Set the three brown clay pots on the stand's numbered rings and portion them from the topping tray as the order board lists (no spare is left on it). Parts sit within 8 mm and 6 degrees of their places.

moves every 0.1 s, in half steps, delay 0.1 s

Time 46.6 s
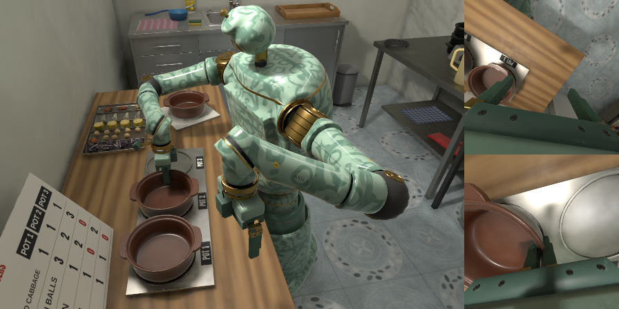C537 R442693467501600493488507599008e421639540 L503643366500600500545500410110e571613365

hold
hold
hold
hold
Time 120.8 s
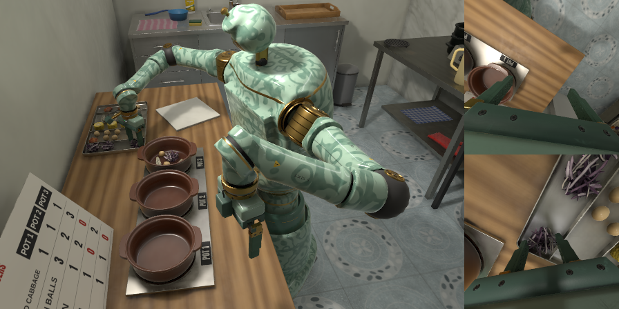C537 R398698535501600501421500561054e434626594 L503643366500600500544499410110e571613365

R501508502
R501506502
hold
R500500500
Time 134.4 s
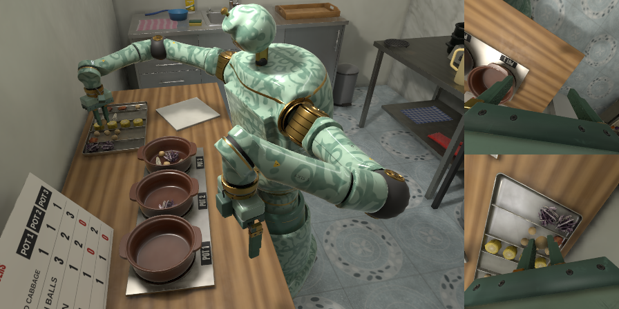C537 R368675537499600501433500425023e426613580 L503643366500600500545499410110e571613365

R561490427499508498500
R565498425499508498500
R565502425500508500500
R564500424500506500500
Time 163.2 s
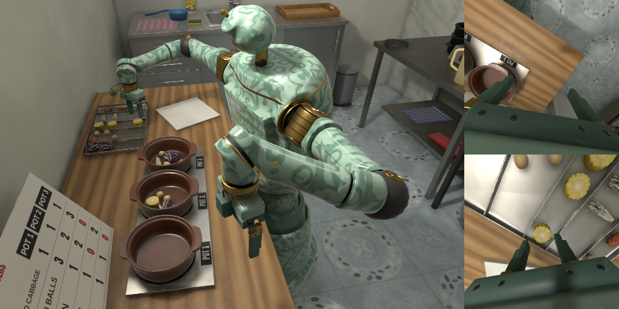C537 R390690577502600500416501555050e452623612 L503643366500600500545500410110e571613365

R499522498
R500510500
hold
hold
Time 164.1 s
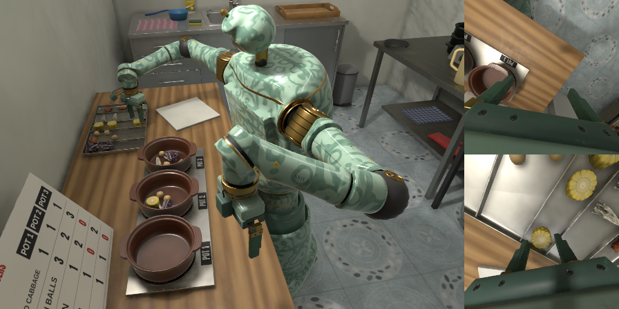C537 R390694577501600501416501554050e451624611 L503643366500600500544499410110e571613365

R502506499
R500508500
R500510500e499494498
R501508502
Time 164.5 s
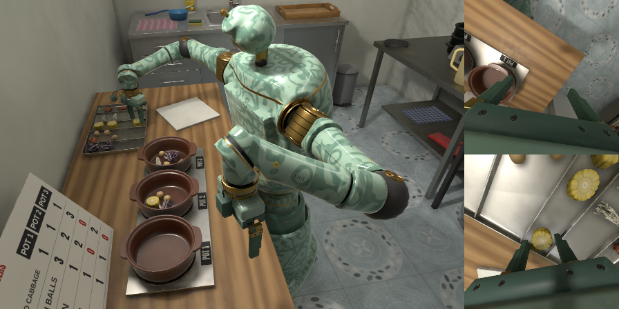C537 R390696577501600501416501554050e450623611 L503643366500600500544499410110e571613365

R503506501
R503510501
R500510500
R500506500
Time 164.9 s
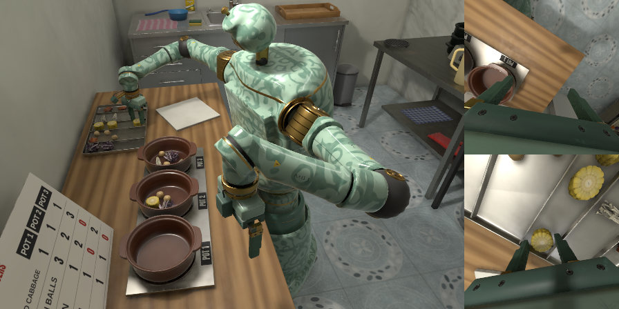C537 R390698577501600501416501554050e450623611 L503643366500600500544499410110e571613365

R501504502
hold
hold
R500500500
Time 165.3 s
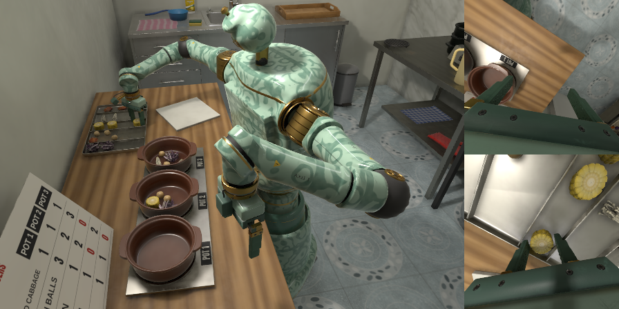C537 R390699577501600501416501554050e450624611 L503643366500600500544499410110e571613365

hold
R500500500500500500497
R500498500500500500496
hold
R500498500501500502497
hold
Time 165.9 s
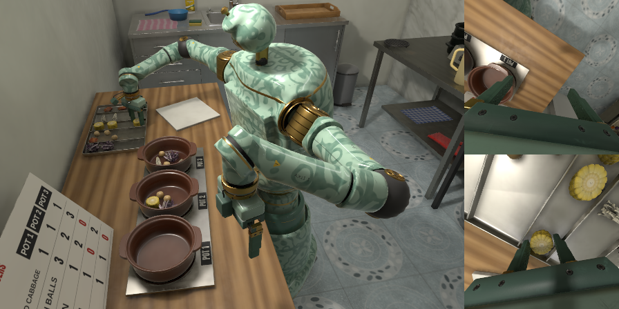C537 R390699577501600501416501554043e450624610 L503643366500600500545499410110e571613365

R501500502500500500497
hold
R501500502500500500497
hold
hold
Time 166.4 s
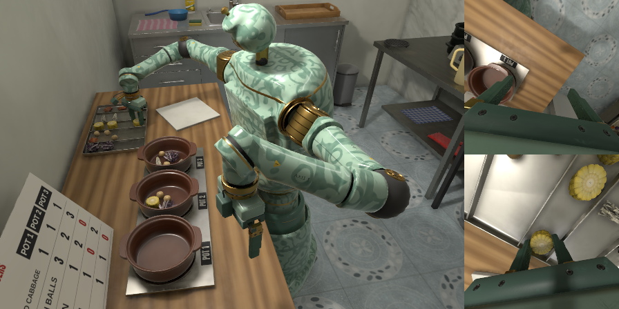C537 R390699577501600501416500554041e450624611 L503643366500600500545500410110e571613365

R502492499
R502480499
R502460499
R503440496
R508424489500502500500
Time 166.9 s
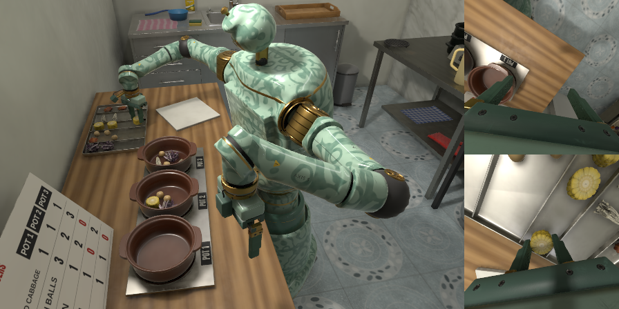C537 R390693577501600501416500554041e452623612 L503643366500600500544499410110e571613365

R515418476500504500500
R527430452499508498500
R537448429499512498500
R544470416500512500500
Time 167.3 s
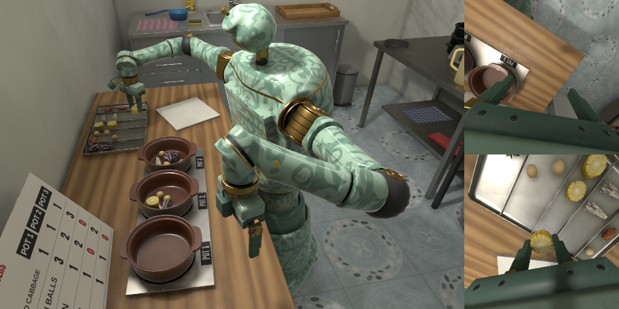C537 R393678571500600500418500557041e452621612 L503642366500600500545499410110e571613365

R546486412500512500500
R547496410499514498500e469488476
R548500407499514498500e463484468
R548500407499514498500
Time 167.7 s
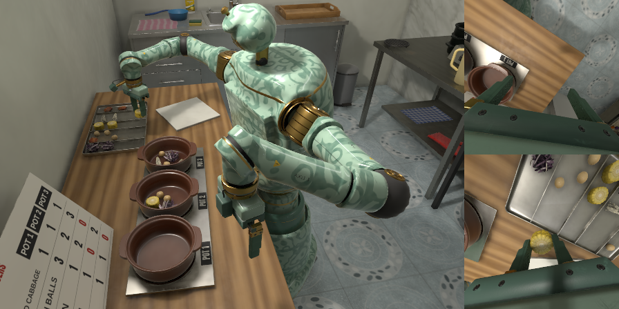C537 R403674552500600500424500565041e447619609 L503643366500600500545499410110e571613365

R546500408499516498500
R548498407499516498500
R548498407500514500500
R547500405500514500500
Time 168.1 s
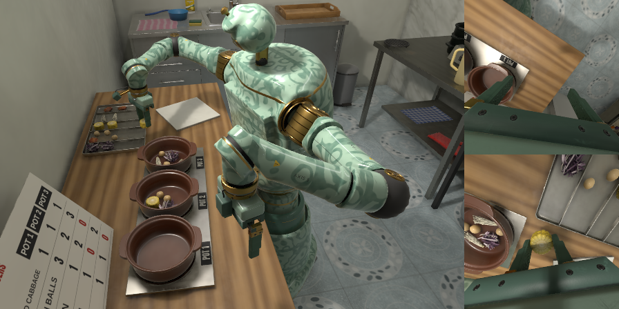C537 R414674529501600501433500575041e435617595 L503643366500600500544499410110e571613365

R550500406497514499500e454492425
R550498406497514499500
R550496406499514498500
R549498404499514498500
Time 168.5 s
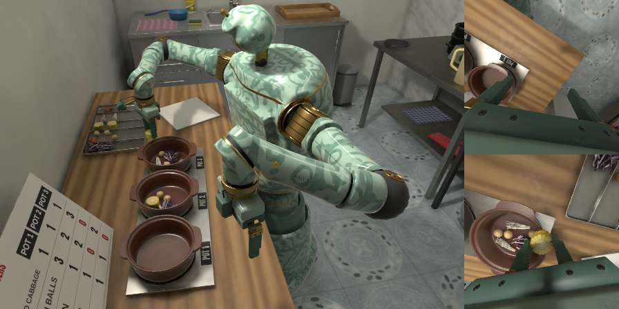C537 R423674511501600501441500581041e427616582 L503643366500600500545499410110e571613365

R547502405498514501500
R546502408498514501500
R546500408497514499500
R549500409497514499500
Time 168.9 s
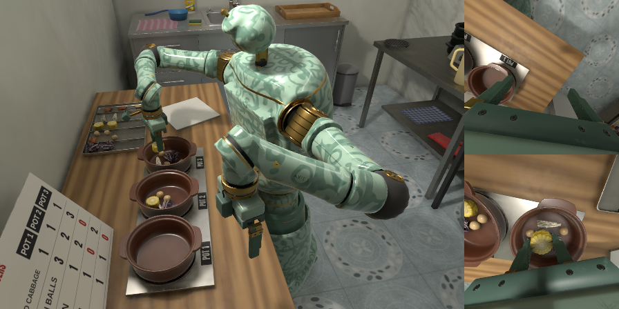C537 R435674487501600501451500587041e420617555 L503643366500600500545499410110e571613365

R549498409499514498500
R550498406499514498500
R552502405498514501500
R551506408498514501500
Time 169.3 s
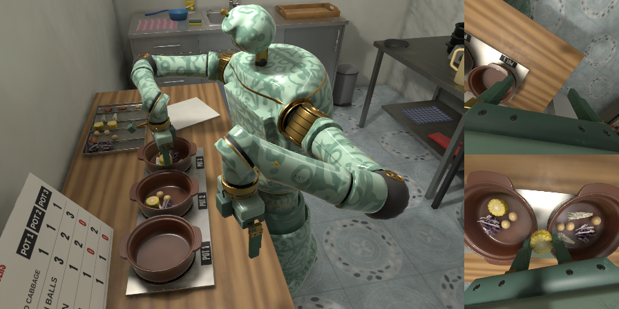C537 R444674470501600501460500592041e420618538 L503643366500600500545499410110e571613365

R547512410498514501500
R541534424497512499500
R532556445497508499500
R516562471
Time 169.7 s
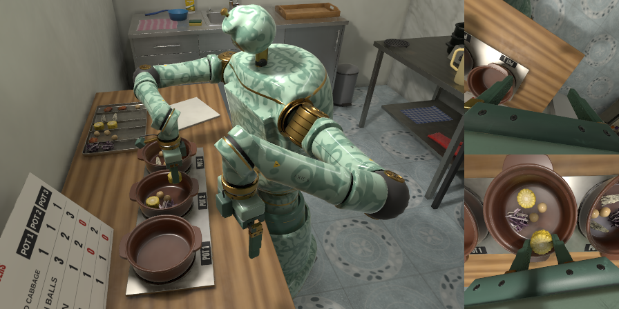C537 R454678451501600501469500595041e426621517 L503643366500600500544499410110e571613365

R508558494
R503544501
R501532502
R500524500
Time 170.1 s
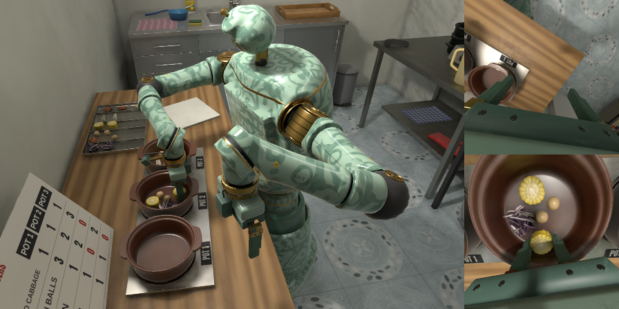C537 R456691447501600500471500596041e428630514 L503643366500600500544499410110e571613365

R500518500
R501510502
R501502502
hold
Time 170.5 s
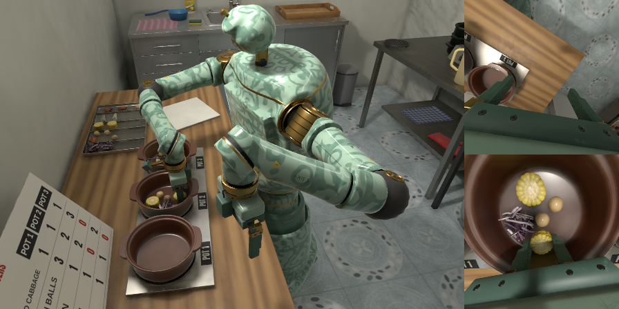C537 R456694447501600500471501596041e428632514 L503643366500600500545500410110e571613365

hold
R500500500500500500509
hold
hold
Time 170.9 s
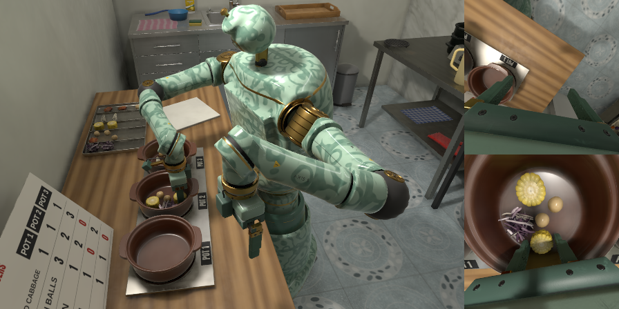C537 R456694447501600500471501596050e428632514 L503643366500600500545500410110e571613365

hold
R501490502
R501480502
R500466500
R498450501
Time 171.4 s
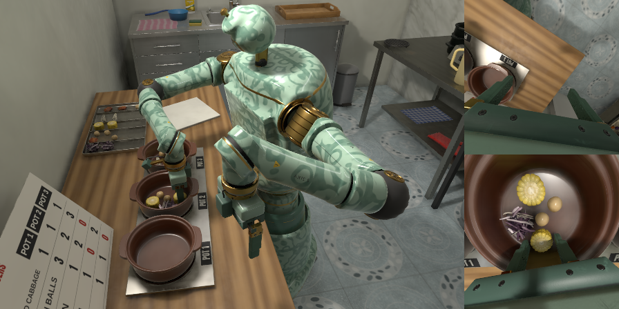C537 R456692447501600500471501596050e428629514 L503643366500600500545500410110e571613365

R496434509500498500500
R488426520500496500500
R470442545500492500500
R453468570500486500500
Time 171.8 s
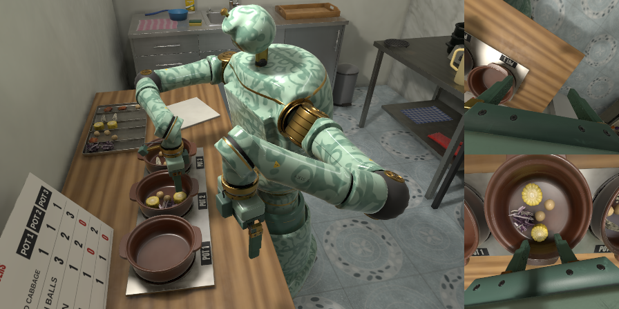C537 R454679449501600499469501595050e426622516 L503643366500600500544500410110e571613365

R448488582500482500500
R449500583502482499500
R451502582502482499500
R451504582503480501500
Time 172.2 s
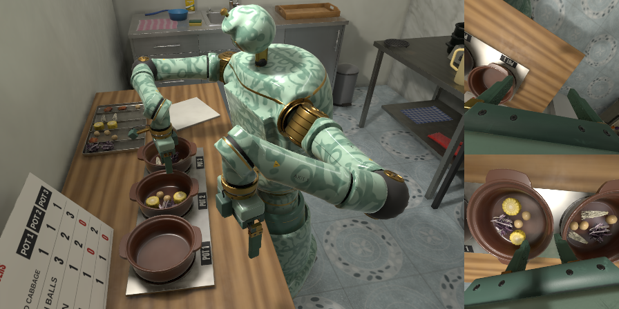C537 R444675466501600499458501591050e421618535 L503643366500600500544500410110e571613365

R449504583503480501500
R448502586502482499500
R448502586500482500500
R449504583500482500500
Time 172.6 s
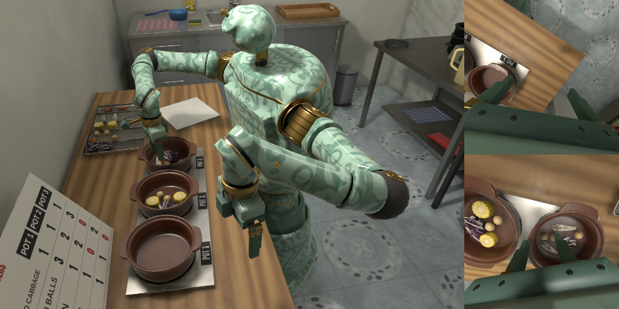C537 R432675484501600500445501584050e420616555 L503643366500600500544500410110e571613365

R448502582502482499500
R446500583503482501500
R449502583501482502500
R449504583501482502500
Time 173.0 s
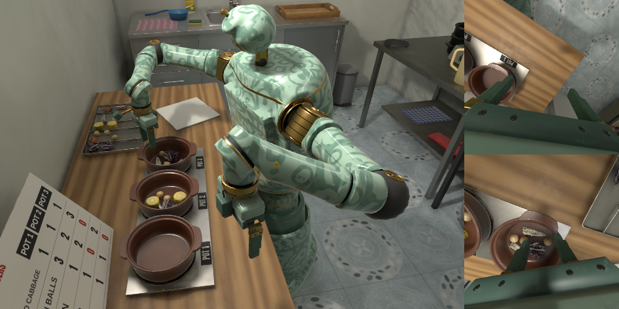C537 R419676505501600500432501574050e426615579 L503643366500600500545500410110e571613365

R449502583501482502500
R449502583502484499500
R448500582502484499500
R448500582501482502500
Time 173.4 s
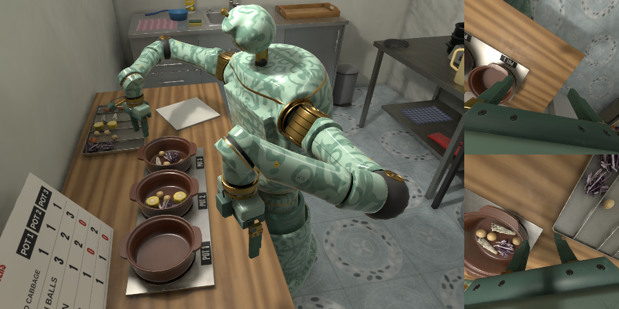C537 R408677524501600500423501564050e433616593 L503643366500600500545500410110e571613365

R447500584501482502500
R445500585502482499500
R447500584502482499500
R449500583501482502500
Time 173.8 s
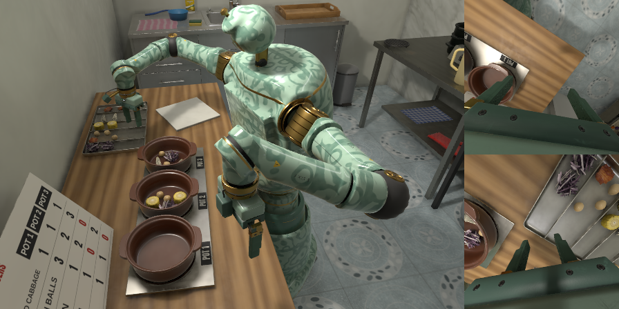C537 R396677542502600500415501552050e439617601 L503643366500600500545500410110e571613365

R449500583501482502500
R449500583501482502500
R447500584501482502500
R447500584501482502500e501494502
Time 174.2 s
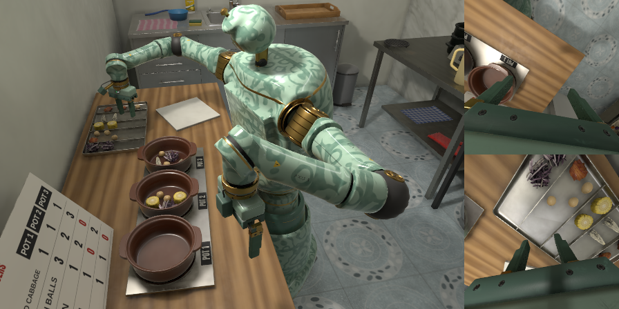C537 R385677561501600500408501540050e443618604 L503643366500600500545500410110e571613365

R450502581501482502500
R453502574501484502500
R458502563503486501500
R466500547503488501500
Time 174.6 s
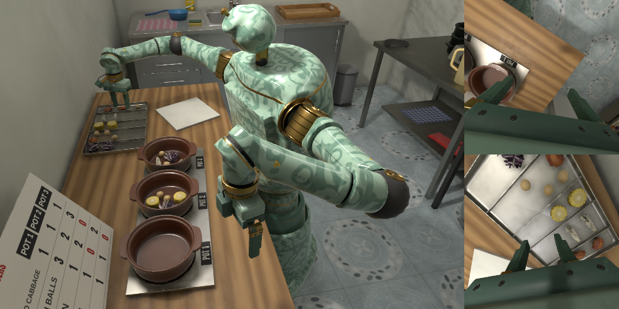C537 R374678579501600500404501528050e441618603 L503643366500600500544499410110e571613365

R478498532501492502500
R490498519501496502500
R495498507
hold
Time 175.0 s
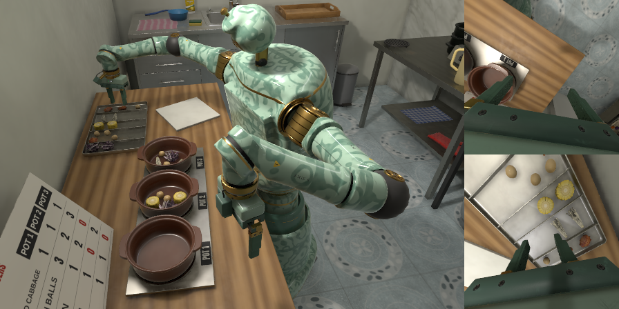C537 R370678585501600501403501523050e440617601 L503643366500600500544499410110e571613365

hold
hold
hold
R501500502
R502500504 B500500502
